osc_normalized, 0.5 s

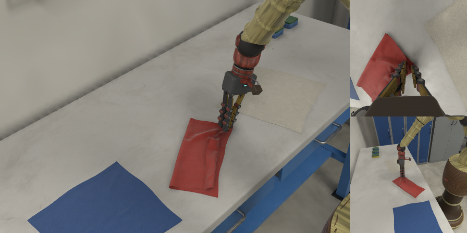R 640 -145 28, 7 28 -96, -21 -93 -29, 15. Camera -4 592 868, 60 -49 -63, -68 -73 -8

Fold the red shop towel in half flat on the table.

[-0.033, -0.155, 0.043, -0.398, 0.091, -0.021, 0.72]
